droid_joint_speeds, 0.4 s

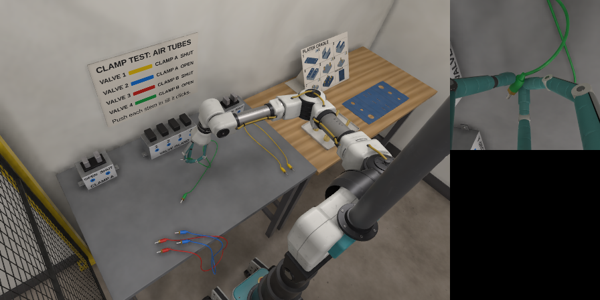R joints 79 25 -90 102 74 -72 -73, 591 65 954, 13 26 -96, -88 47 0, 6, tips 0 -20 199, 3 1 199, -5 1 200. Torso joints 429. Base. Camera -48 444 1955, 47 -42 -78, -59 -81 8

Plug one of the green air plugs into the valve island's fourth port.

[-0.07, 0.05, 0.03, -0.04, -0.35, -0.21, 1.22, 0.93, 0.000, -0.009, 0.002, 0.012, 0.008, 0.007, -0.015, 0.008, 0.007, 0.000, 0.000, 0.000, 0.000]
